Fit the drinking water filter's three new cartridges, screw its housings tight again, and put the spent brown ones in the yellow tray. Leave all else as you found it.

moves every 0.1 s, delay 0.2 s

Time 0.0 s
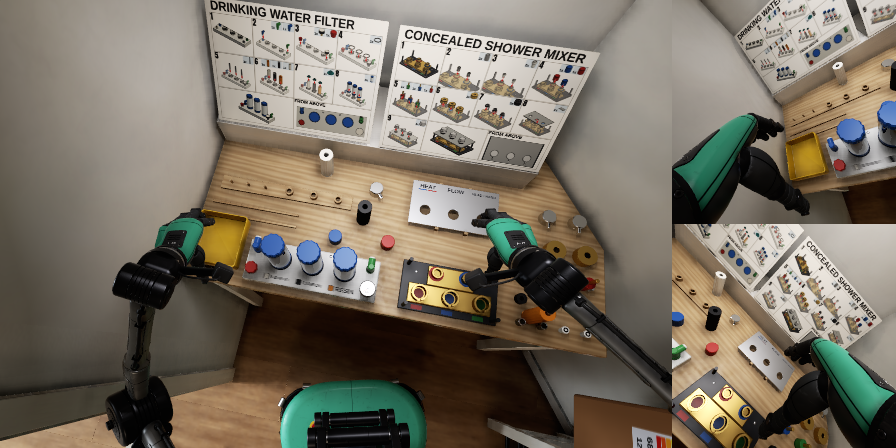C571 R570684301500600500494500600096t515488623i521606624m504606625r487607622l472604602e624631208 L434682300500600501505501400096t515512623i521394624m504394625r487393622l472396602e407697226

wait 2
Li501500500r500511501l500502501
Li502500500m501500500r500542494l502524507
Li502500500m502500500r502563467l506554496
Lr503550448l507560468
Ll505537455
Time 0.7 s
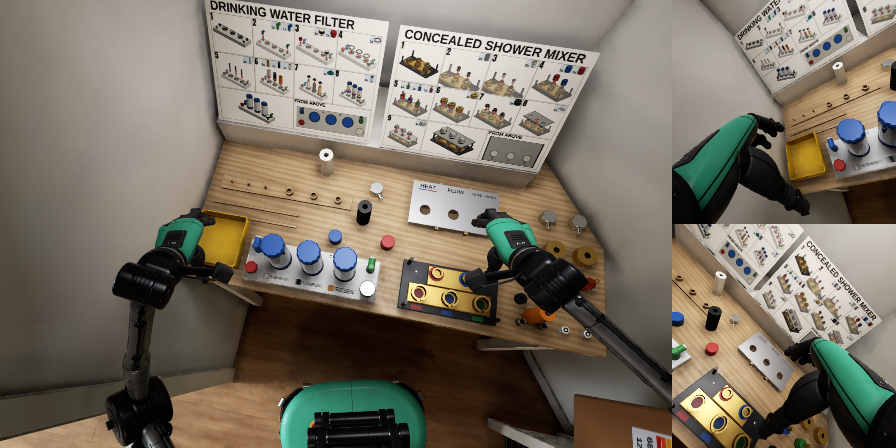C571 R570684301500600500494500600096t515488623i521606624m504606625r487607622l472604602e624631208 L434682300500600501505501400096t515512623i523395624m505394625r488439612l474425609e407697226

Ll501510466
Ll500500486
Lr500499495l500499494
R500497499 L500496499
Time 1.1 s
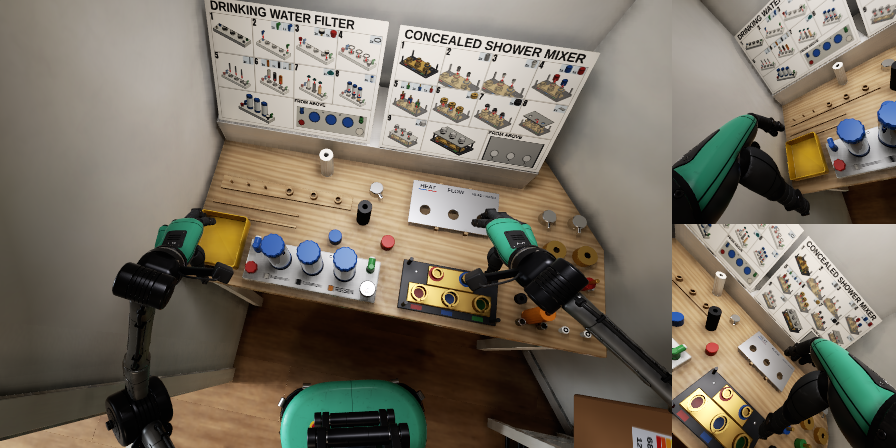C571 R570684301500600500494500600096t515488623i521606624m504606625r487607622l472604602e624631208 L434682300500600501505501400096t515512623i523394624m506394625r490461570l478462563e407697226

R500489499e499490498 L500489499r500500498e502491499
R500481499501500500500e498480497 L500481499501500500500r500500499e503483497
R500474498e497474496 L500474498e504476496
R500473498e497474497 L500473498e504475498
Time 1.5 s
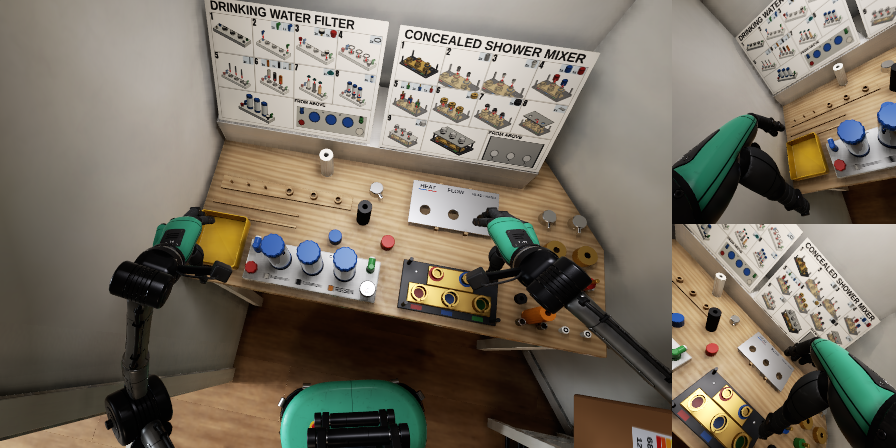C571 R570678301500600501494499600096t515488623i521606624m504606625r487607622l472604602e623627207 L434676300500600501505501400096t515512623i523394624m506394625r490460566l479461560e408692226

R500475499e497475498 L500476499e504476498
R500479501e497476498 L500479501e503478497
R500481501e497477499 L500481501e503479497
R500481501e497478499 L500481501e503479497
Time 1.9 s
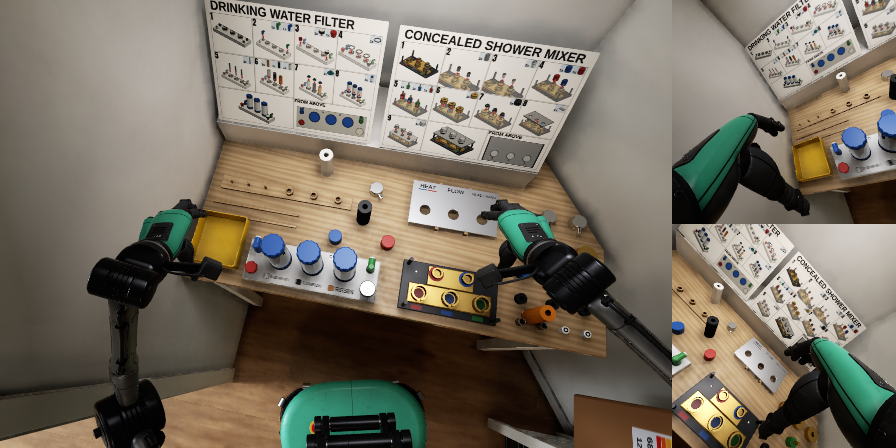C571 R570667301500600501494499600096t515488623i521606624m504606625r487607622l472604602e622616206 L434666300500600501506501400096t515512623i523394624m506394625r490460566l479461560e409682225

R500482500e498478499 L500482500e503480497
R500483500e498478500 L500483500e503481497
R500485501e498479501 L500485501e503482496
R500492501499500500500e499485502 L500492501499500500500e503488497
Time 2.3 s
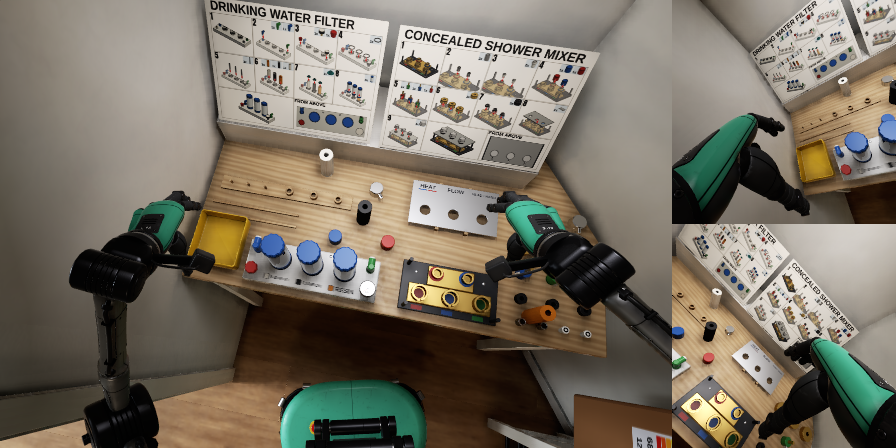C571 R570659301500600501494499600096t515488623i521606624m504606625r487607622l472604602e621607206 L434658300500600501505501400096t515512623i523394624m506394625r490460566l479461560e411673224

L500499501
hold
hold
hold
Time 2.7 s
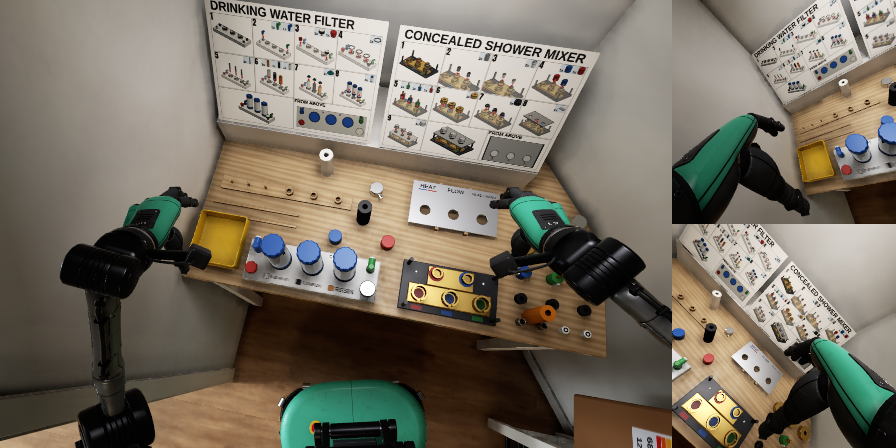C571 R570659301500600500494500600096t515488623i521606624m504606625r487607622l472604602e620603207 L434657300500600500505500400096t515512623i523394624m506394625r490460566l479461560e411670223

hold
B502498496
B508493484
B517486468
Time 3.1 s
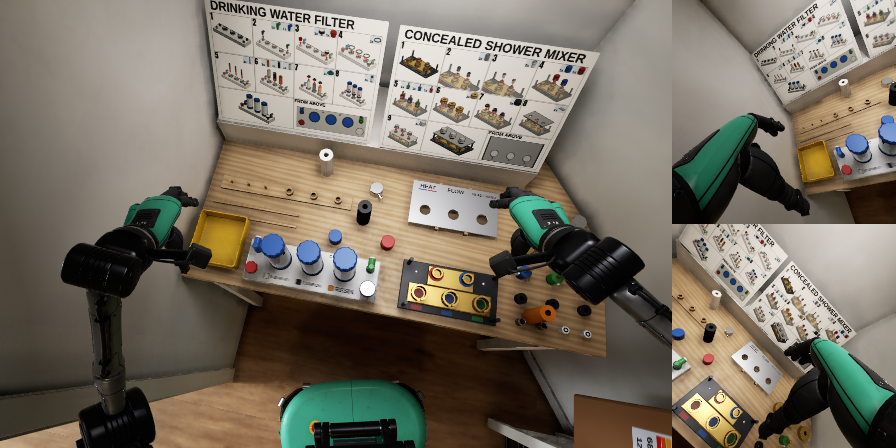C571 R571658301500600500495500600096t515488623i521606624m504606625r487607622l472604602e621603206 L434657301500600501505500400096t515512623i523394624m506394625r490460566l479461560e412670224

B524480454
R506504506 B529475444
B531472439
B531473440
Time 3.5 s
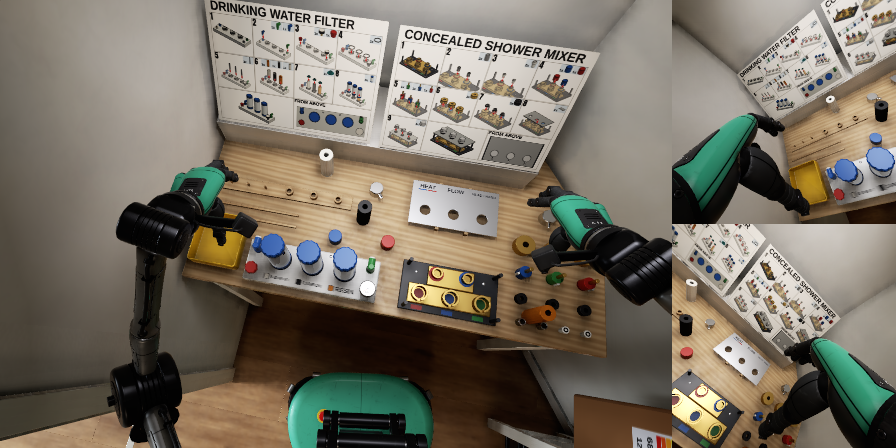C571 R595659303500600500507500600096t515488623i521606624m504606625r487607622l472604602e632603202 L459657320501600500492500400096t515512623i523394624m506394625r490460566l479461560e427670246

B527476447
B521482459
B512489475
hold
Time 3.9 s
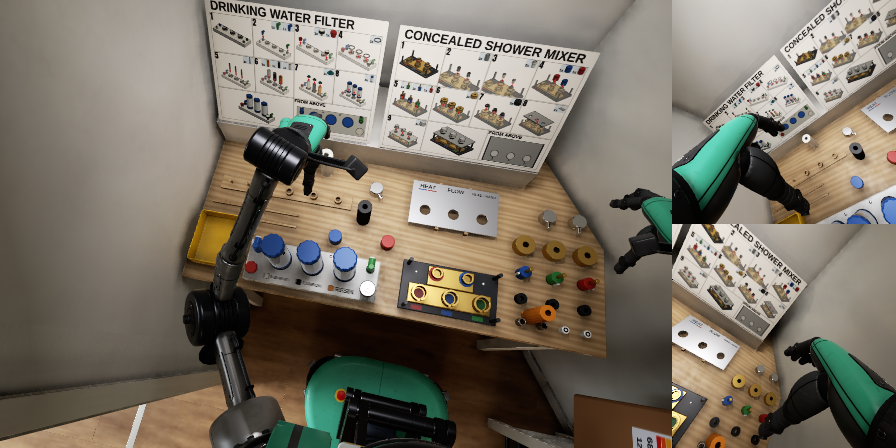C571 R626659301499600500523500597096t515488623i521606624m504606625r487607622l472604602e646603195 L494657338500600500477500403096t515512623i523394624m506394625r490460566l479461560e450670271

hold
hold
hold
hold
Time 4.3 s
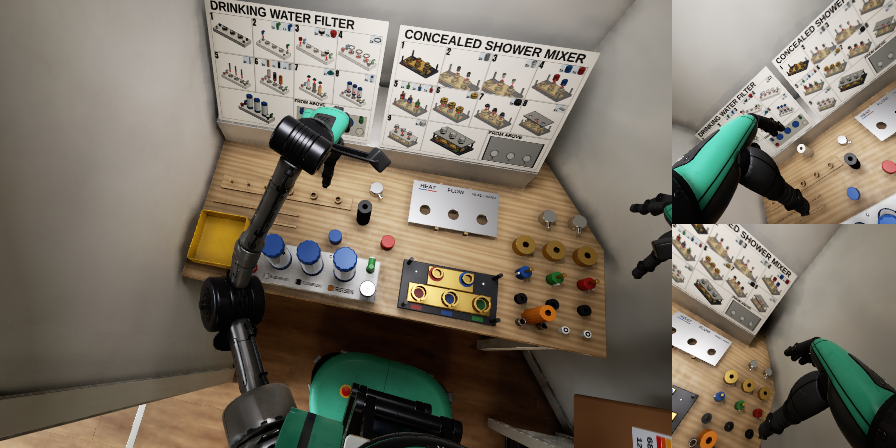C571 R627658299500600500524500597096t515488623i521606624m504606625r487607622l472604602e647603194 L496657339500600500475501403096t515512623i523394624m506394625r490460566l479461560e453670273

hold
hold
hold
L494502495500511500500t500498500i500505501m500502500e486498494
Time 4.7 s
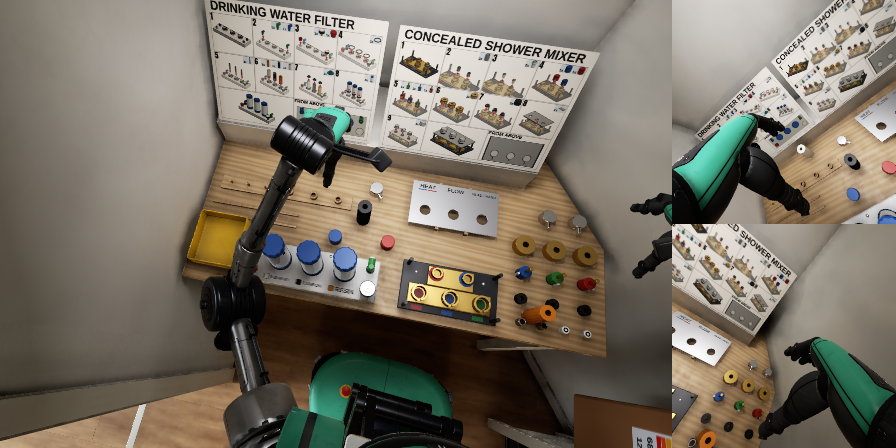C571 R628659300500600500524500597096t515488623i521606624m504606625r487607622l472604602e647603194 L497657340500600500475500403096t515512623i523394624m506394625r490460566l479461560e453670273

L489506492500523500500t500493501i500510501m500507500e476499488
L483510488500536500500t500488501i500514501m500512500
L479512485500546499500t500486501i501512500m500512500
L476514483500552499500t500489500i501504500m500512500e479498487
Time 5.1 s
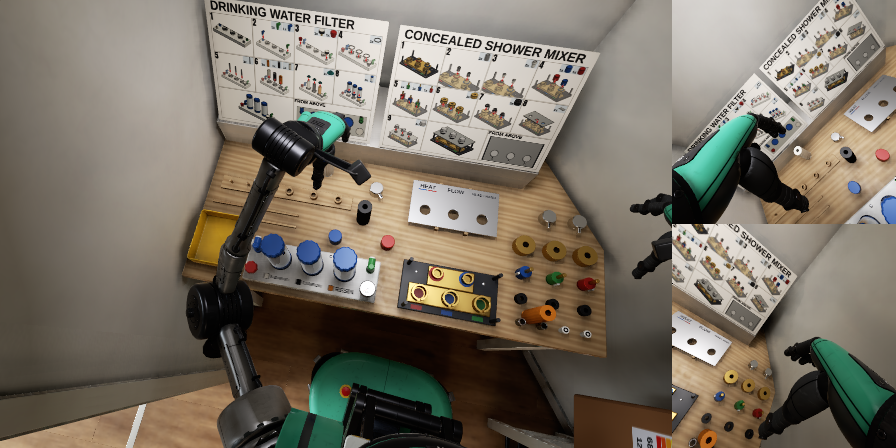C571 R628659299500600500524500597096t515488623i521606624m504606625r487607622l472604602e647603194 L492660335500600500440500420082t515502624i523408626m506403625r490460566l479461560e445671269

L476514482500555500500t500496500i500503500m500505500e476486488
L477514481499555500500t500498500i500501500m501500500e478476492
L476514481499555499500t500494500i500504500m500501500r500500499l500500499e484472497
L475515482499555499500t500498500i500501500m500502500r500499500l501500500e491473500
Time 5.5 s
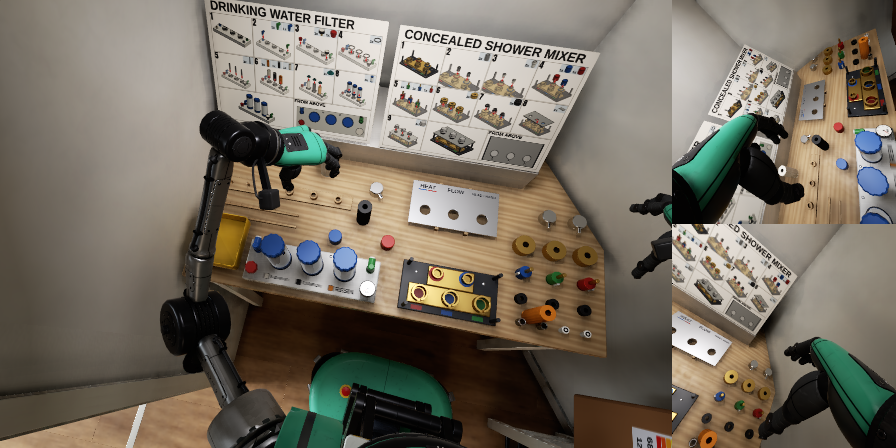C571 R628658299500600500524500597096t515488623i521606624m504606625r487607622l472604602e647603194 L483666329499600500402499478069t515495624i524412626m506410625r490460566l479461560e436666264

L476515482499552499500t500494500i500503500m500504500r500500499l500500499e496475503
L481513486499543499500t500502500i500499500m500501500r500500501l500500501e498478502
L486512489499533500500i500499500e496474500
L489510491500527500500e495470499
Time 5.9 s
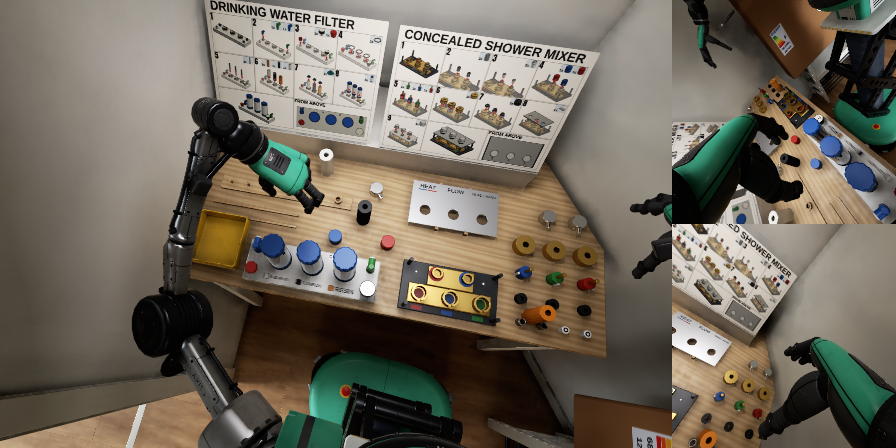C571 R628659299500600500524500597096t515488623i521606624m504606625r487607622l472604602e647603194 L474672322501600500413501549062t515490624i524414626m506413625r490460566l479461559e433656264

L489510491500525500500e496467499
L488512491499526500500l500500499e499469499
Re500499499 L487515491499527500500e502471499
L487516492500527500500e504474499
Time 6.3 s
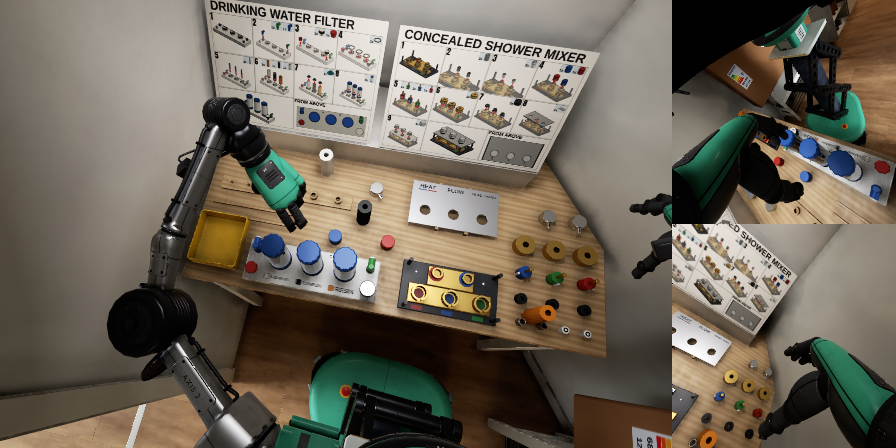C571 R628659299500600500524500597096t515488623i521606624m504606625r487607622l472604602e647603194 L470677318501600500439501579066t515493624i524413626m506413625r490460567l478461560e432642263

L487518491500528501500e504479500
L485526488500532501500e502488500
L484537487499535501500e499501499
L488538490499527500500
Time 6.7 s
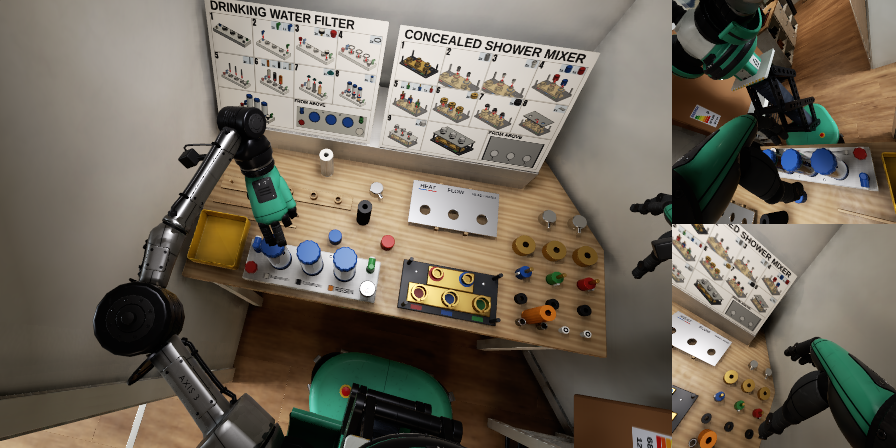C571 R628659299500600500524500597096t515488623i521606624m504606625r487607622l472604602e647603194 L464686313500600500479500598066t515493624i524413626m506413625r490460567l478461559e432634262

L493533494499515500500
L496525497500506500500
L499517499
L500509499
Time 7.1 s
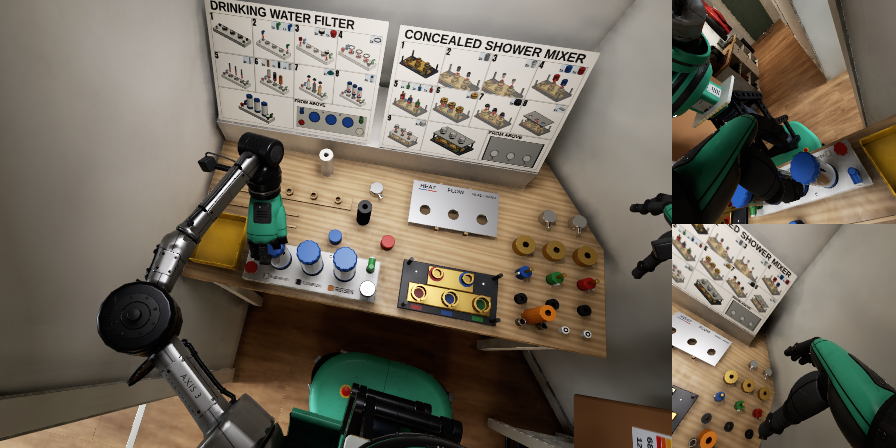C571 R628659299500600500524500597096t515488623i521606624m504606625r487607622l472604602e647603194 L460701310500600499506501600066t515493624i524413626m506413625r490460567l478461559e432637262

hold
hold
hold
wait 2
L501499500
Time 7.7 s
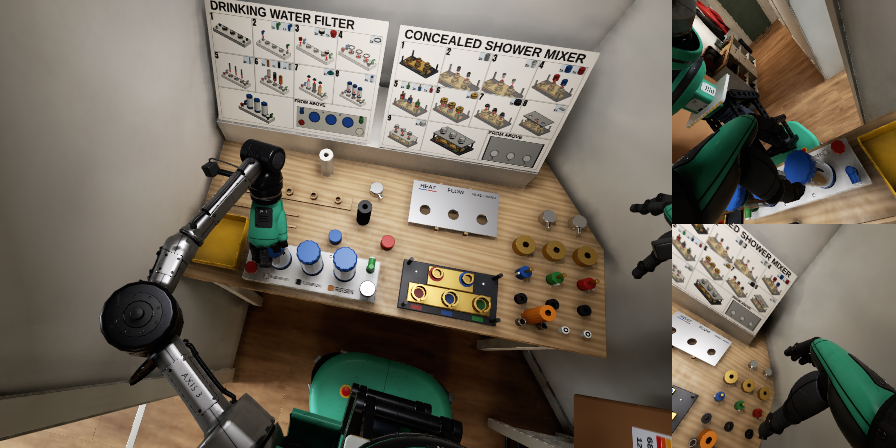C571 R628659299500600500524500597096t515488623i521606624m504606625r487607622l472604602e647603194 L460703310500600499506501600066t515493624i524413626m506413625r490460567l478461559e431638262

hold
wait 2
L501506501
L502514502
L502518501
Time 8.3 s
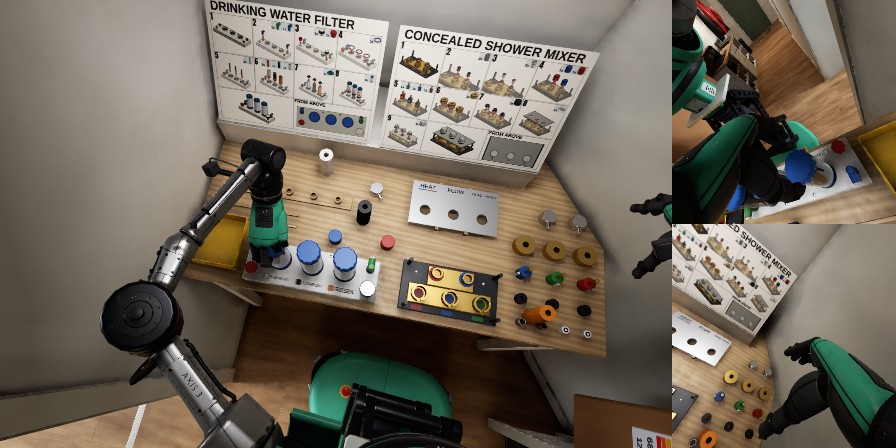C571 R628658299500600500524500597096t515488623i521606624m504606625r487607622l472604602e647603194 L461703310500600499506501600066t515493624i524413626m506413625r490460567l478461559e432639263

L501517500
L501513500500501500500
L500509500e503498503
L500504500e501498500
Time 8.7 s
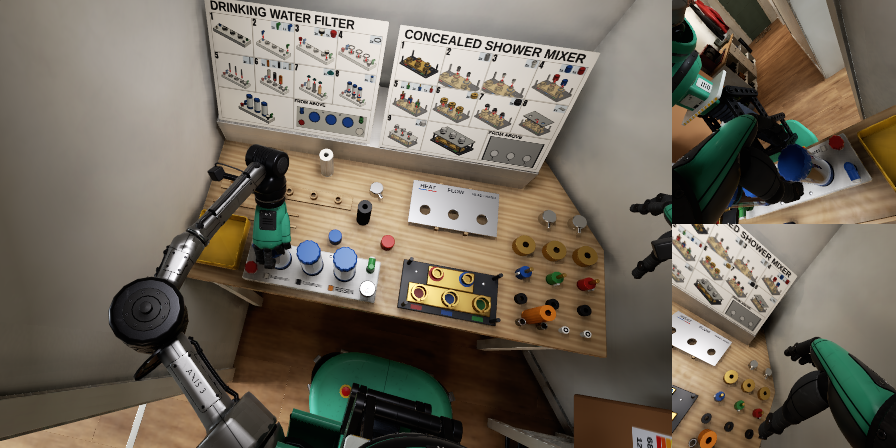C571 R628659299500600500524500597096t515488623i521606624m504606625r487607622l472604602e647603194 L461710310500600499506501600066t515493624i524413626m506413625r490460567l478461559e433641264

hold
L500500499
hold
Lt500497500i500502500m500503500
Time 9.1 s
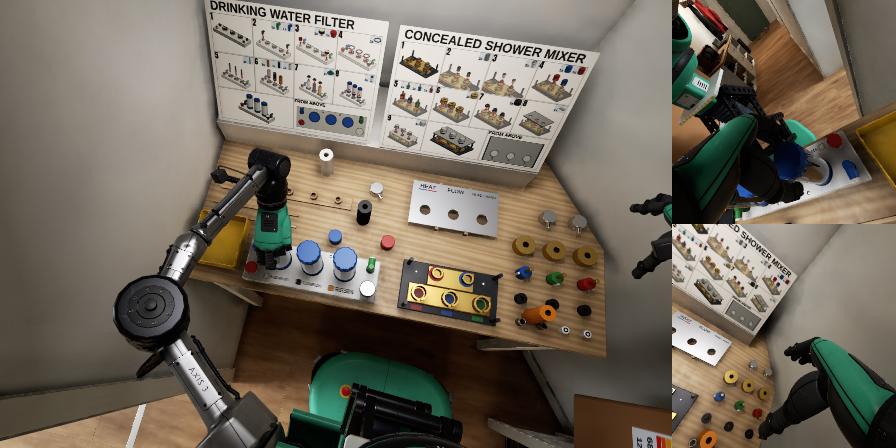C571 R628659299500600500524500597096t515488623i521606624m504606625r487607622l472604602e647603194 L461712311500600499507501600066t515493624i524413626m506413625r490460567l478461559e433640265

Lt500492500i500508500m500508500
L500500500500499500500t500488500i500511500m500512500
Lt500489500i500511500m500512500
L500500500500498500500t500498500i500501500m500501500r500500499
L500501500500494500500t501482497i499507499m500507498r500500498l501500499
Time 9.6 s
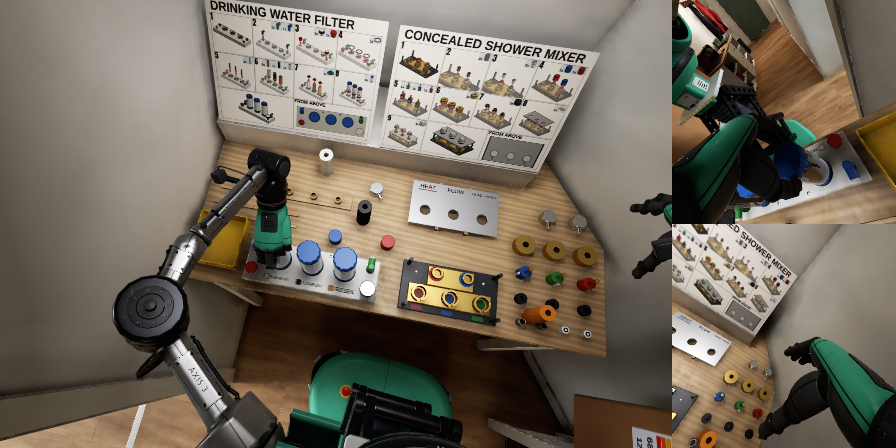C571 R628659299500600500524500597096t515488623i521606624m504606625r487607622l472604602e647603194 L461712311500600499506501600051t515487625i524421626m506421626r490460567l478461559e433640265

L500501501500489500500t503465491i498515497m500515495r500500497l501500497
L500500501500484500500t505457486i498520495m499520493r500500497
L500500500500478500500r500500497l501500497
L500500500500471500500t505457485i497524494m499524492r500500497
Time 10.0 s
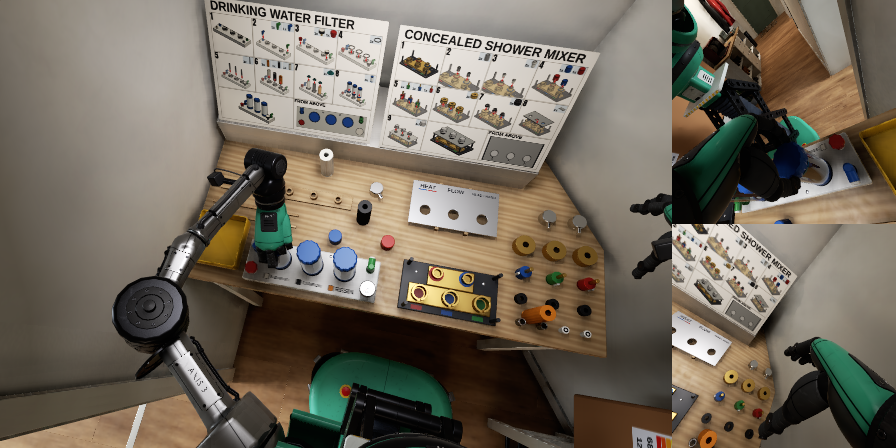C571 R628659299500600500524500597096t515488623i521606624m504606625r487607622l472604602e647603194 L461712311500600499491501600048t514484624i524422625m506421625r490460564l479461557e432641264

L500500499500464500500r500500497l500500498e486502487
L500500499500455500500r500500497l500500498
L501500500500448500500
L501500500500445500500m501523493r500499497l500499498
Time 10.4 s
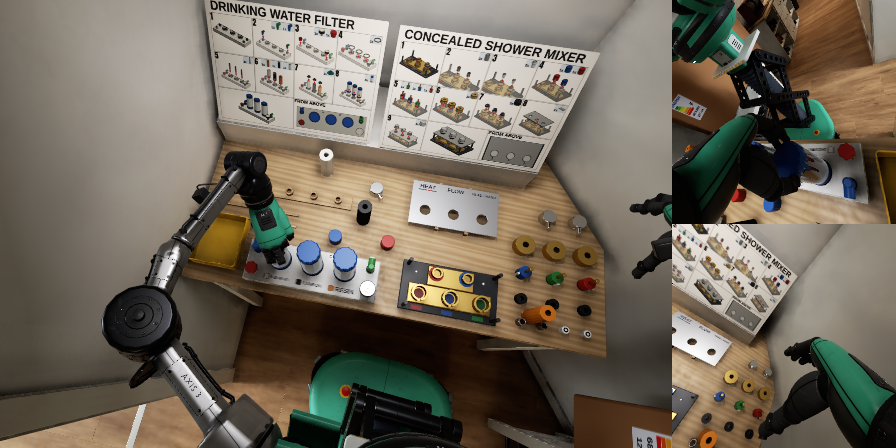C571 R628658299500600500524500597096t515488623i521606624m504606625r487607622l472604602e647603194 L461712311500600499449501586047t515484624i524422625m505422625r491460561l479461555e426643258

L500500500501444499500
L500500500501443499500
L500500500500443500500t504458485i497522495m500521493r499499499l500499499
L500500500500444500500t504459486
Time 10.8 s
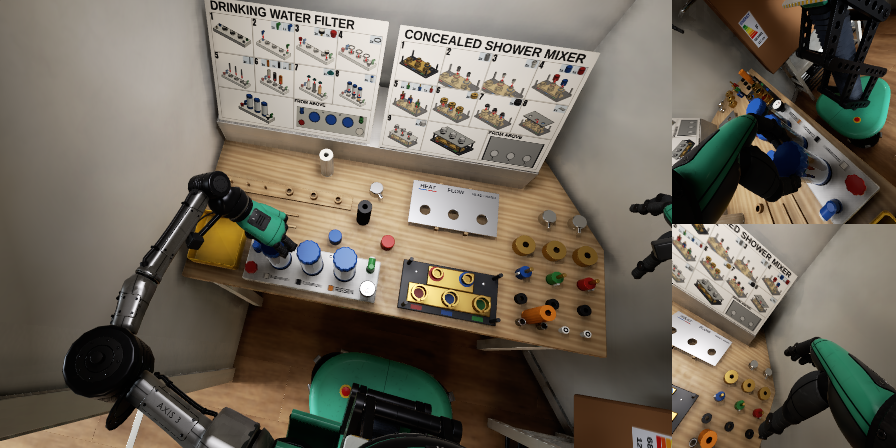C571 R628658299500600500524500597096t515488623i521606624m504606625r487607622l472604602e647603194 L461712311500600500401500511047t515484625i524422625m506422625r491459557l479460552e415647240

L500500500501446500500e489513455
L500500500501450499500t503459487m499521494r500499499l500499499
L501500501501454499500
L501500501500457500500e499503484
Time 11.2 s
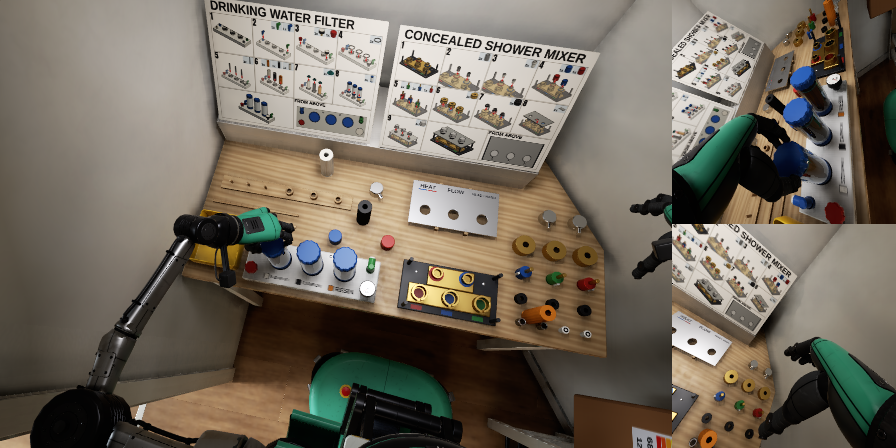C571 R628659299500600500524500597096t515488623i521606624m504606625r487607622l472604602e647603194 L461712311500600500418500443047t515485624i524422625m506422625r490459557l478459552e410652221

L500500501500458500500
L500500501500457500500t504460487i498521496m501520494r500499500
L500500501500455500500i498520496m501519494
L500501501500453500500
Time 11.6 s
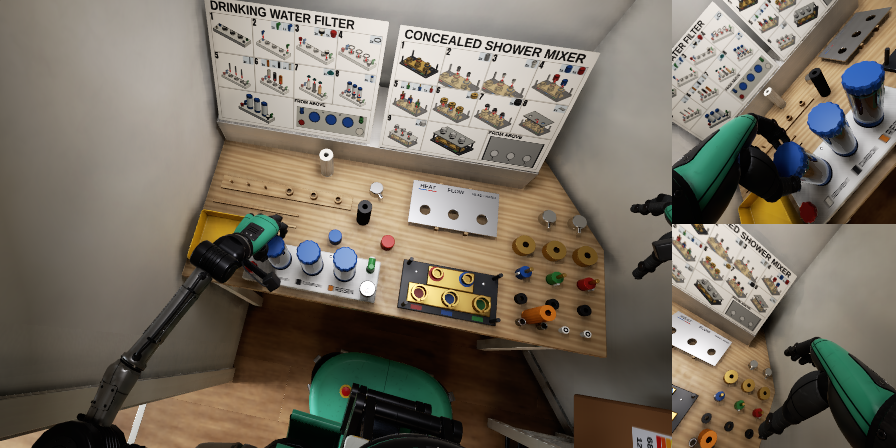C571 R628658299500600500524500597096t515488623i521606624m504606625r487607622l472604602e647603194 L460711311501600501476501403047t515485624i524423625m505423625r490458556l478458551e409652216

L500501501499450501500t504461488
L500500501499446501500
L500500501499444501500
L499501501499443501500e522485559
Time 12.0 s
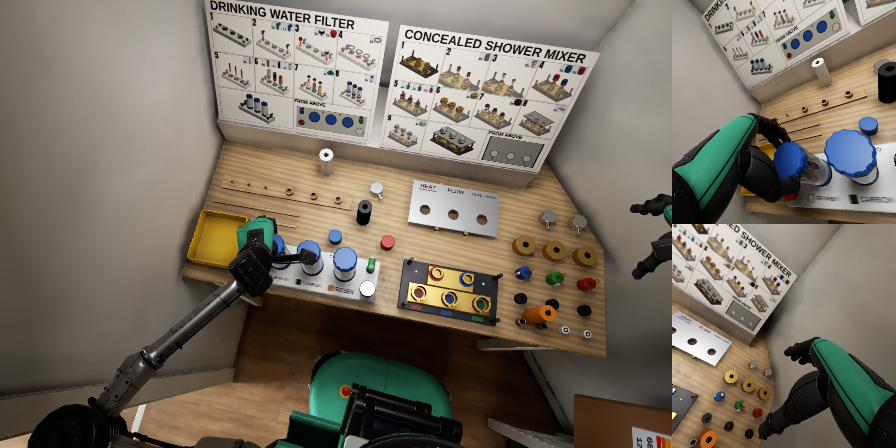C571 R628658299500600500524500597096t515488623i521606624m504606625r487607622l472604602e647603194 L460711311501600501537500407047t514485624i525423625m506422625r490457556l478458551e411649229

L499501501499443501500t506462488i497519496m500518494
L499500501499442501500
L500500501498447501500
L500500501498458501500e523496529
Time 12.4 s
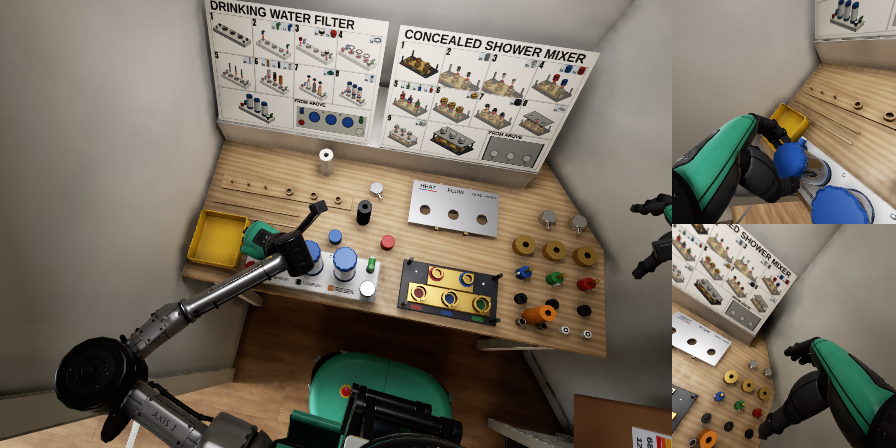C571 R628658299500600500524500597096t515488623i521606624m504606625r487607622l472604602e647603194 L461711310500600502594500466047t513485624i525423625m506423625r490457556l478458551e421644251

L500500501498471501500
L499500501498486500500t507461488m500519494
L499500501499496500500
hold
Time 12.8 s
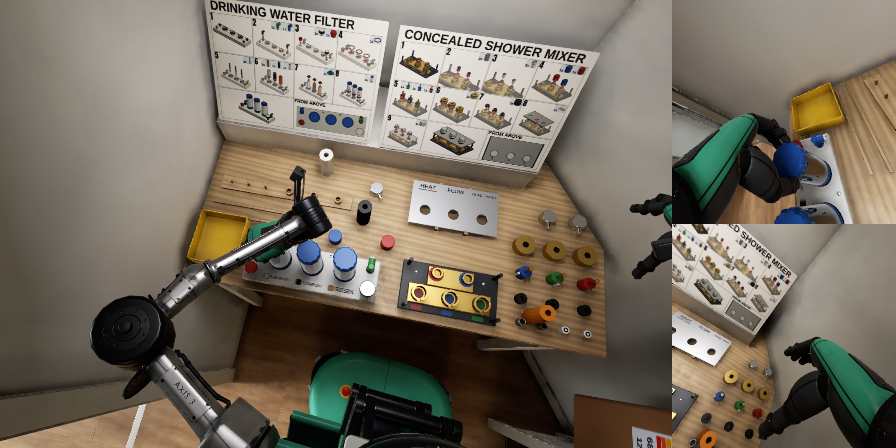C571 R628659299500600500524500597096t515488623i521606624m504606625r487607622l472604602e647603194 L461711310499600501598501519047t513485624i524423625m506422625r490457556l478458551e428643259

hold
L500500501500500500500
Lt508461488
hold
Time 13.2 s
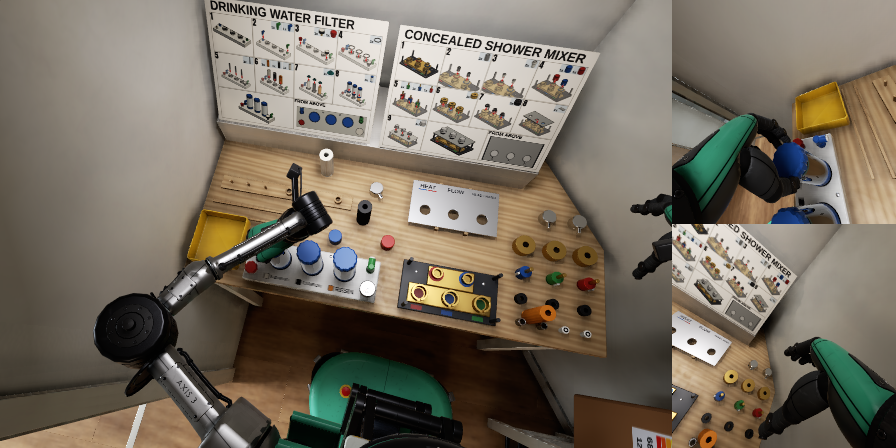C571 R628658299500600500524500597096t515488623i521606624m504606625r487607622l472604602e647603194 L461711310499600501598501520047t513485624i524423625m506422625r490457556l478458551e427643259

hold
Lt505471494i498514498m500514497
L500500501498501500500t501491499i499504499m500504499
L500500501498505500500t499501500i500499500m500499500
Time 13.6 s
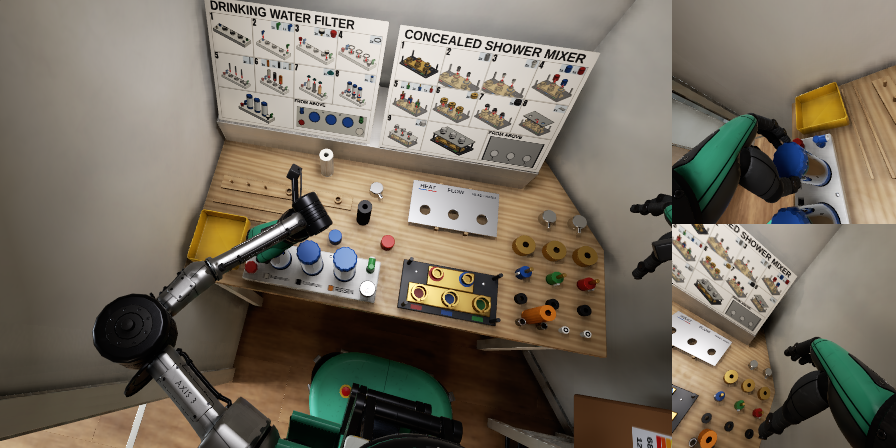C571 R628658299500600500524500597096t515488623i521606624m504606625r487607622l472604602e647603194 L461711310499600502598501520047t515485624i524423625m506422625r490457556l478458551e427643259

L500500501499510500500t499501500i500499500m500499500
L500500501499519500500t500502500i500499500m500499500
R500500500 L500500500499529500500t501502500i500498500m500498500
L500500500500543500500t501506499i500494500m501494500r500501502l500501501
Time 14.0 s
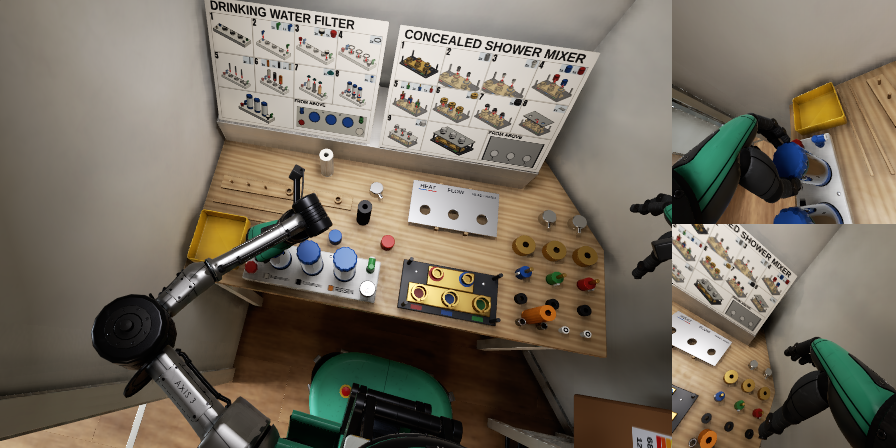C571 R628659299500600500524500597096t515488623i521606624m504606625r487607622l472604602e647603194 L461711310499600501600501510052t513488624i525421625m506420625r490457556l478458551e426643257

L500500500500554500500t501508500i500490500m501489500l500502504
L499500499500559500500t500505500i499494500m500493500r500502506l501503504
L499500499500560500500t500502500m500498500r500501504l501501505
L500500499500560500500t500499500m500502500
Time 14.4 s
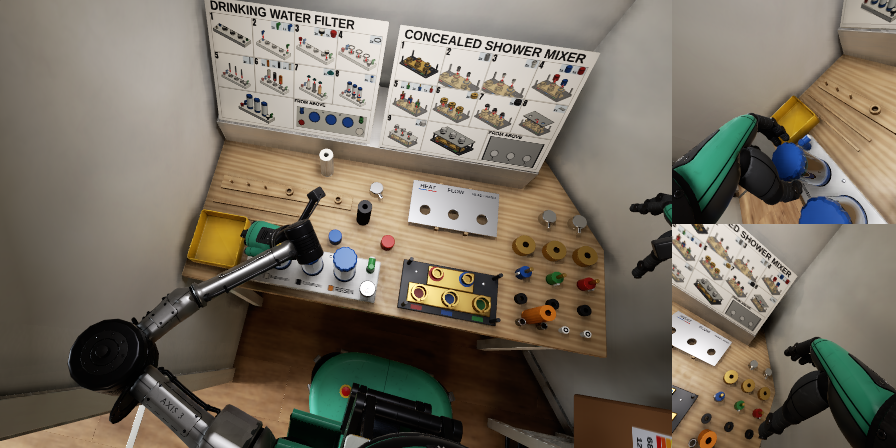C571 R628659299500600500524500597096t515488623i521606624m504606625r487607622l472604602e647603194 L461711311500600500577500436068t515495624i524412625m506411625r490459559l478460554e416647241

L501500500501559499500r500500502l500500503
L500500500501554499500r500500502
L499499500501548499500r500500502l500500502
L499499501500544499500r500500502
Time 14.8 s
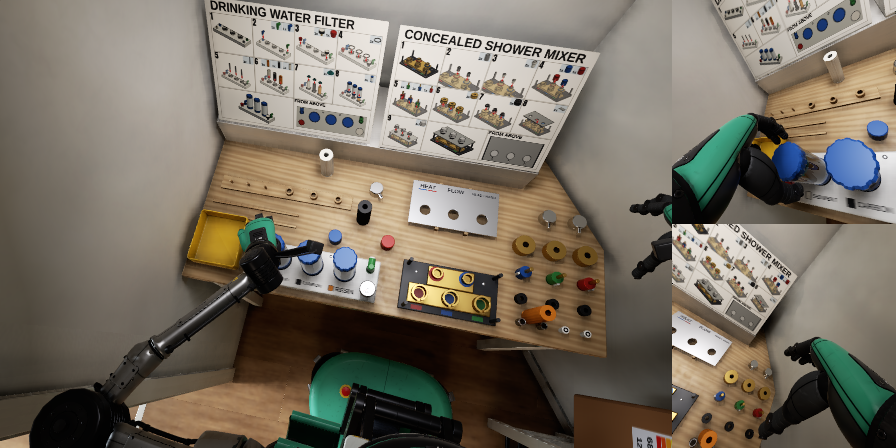C571 R628659299500600500524500597096t515488623i521606624m504606625r487607622l472604602e647603194 L461712311500600500502500400067t515494624i524412625m506412625r490459563l478461558e409650220

L499499501500542499500r500500502
L499499501500542499500
L500500500500543499500
L500500500500545498500
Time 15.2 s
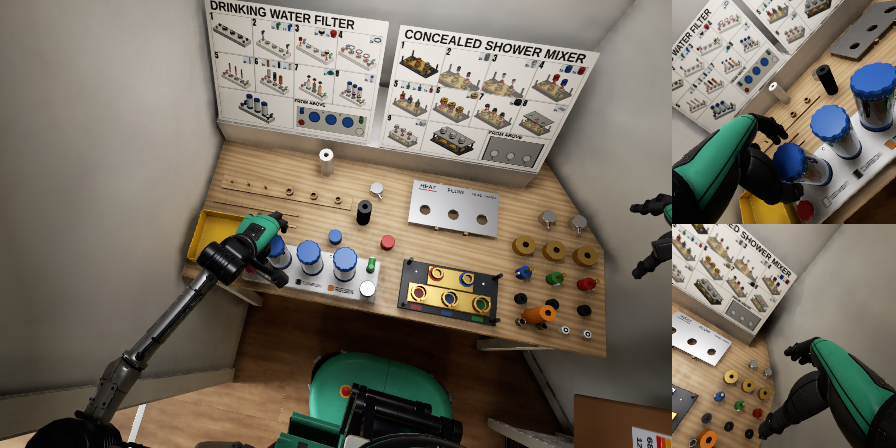C571 R628659299500600500524500597096t515488623i521606624m504606625r487607622l472604602e647603194 L461711311499600500448500414067t515494624i524412625m506412625r490459565l478461559e409649219

L500499500499547498500
L501499501499552499500
L501499501499557500500
L501499500499560500500e521493553
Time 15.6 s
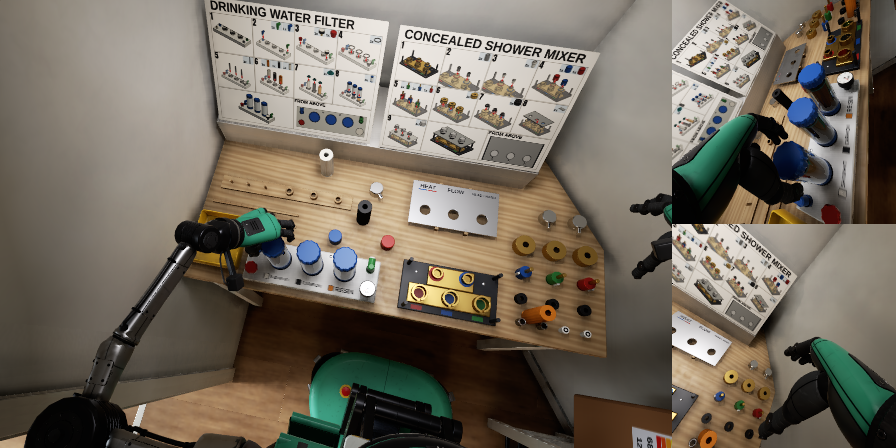C571 R628659299500600500524500597096t515488623i521606624m504606625r487607622l472604602e647603194 L461711311500600500403500476067t515494624i524412625m506412625r490459565l478461559e412648231

L501500499499560500500
L501499500499560500500e529492547
L501499499498560500500
L501498500499560501500
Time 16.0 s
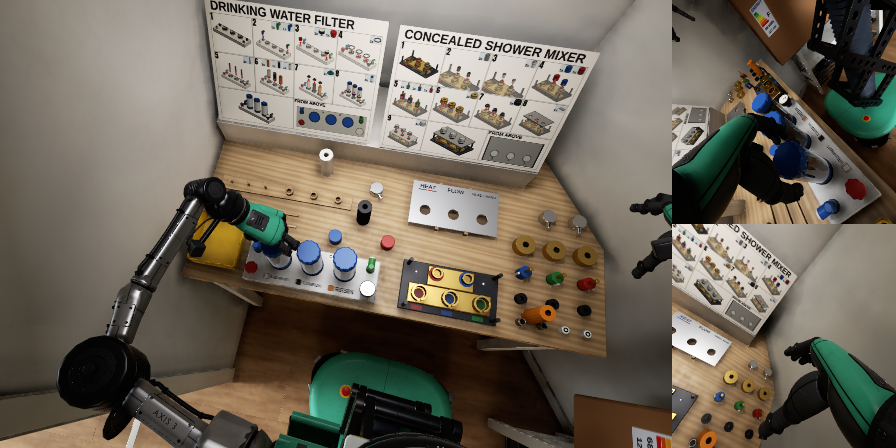C571 R628659299500600500524500597096t515488623i521606624m504606625r487607622l472604602e647603194 L461712311500600501414500551067t515494624i524412625m506412625r490459565l478461559e421646251

L501499500499559501500e526493527
L501499500499549501500
L500498500499535501500
L500499499499519501500
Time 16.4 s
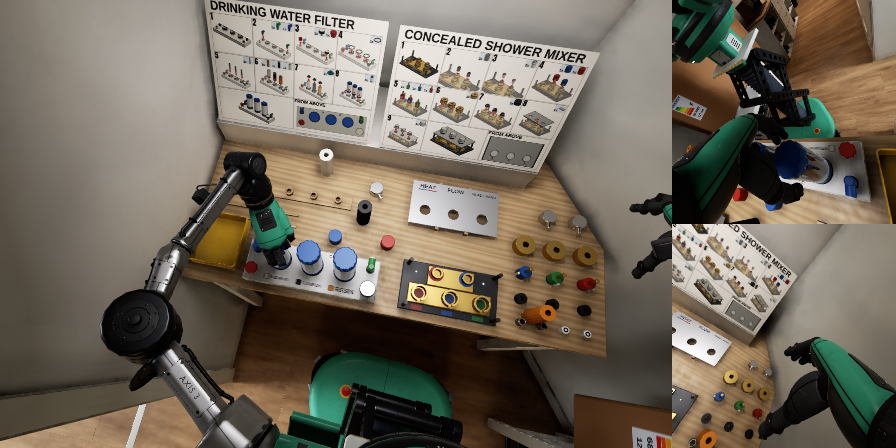C571 R628659299500600500524500597096t515488623i521606624m504606625r487607622l472604602e647602194 L462711311501600500490500600067t515494624i524412625m506412625r490459565l478461559e431643263

hold
L500499500500501501500
hold
Lt500497500i500502500m500502500
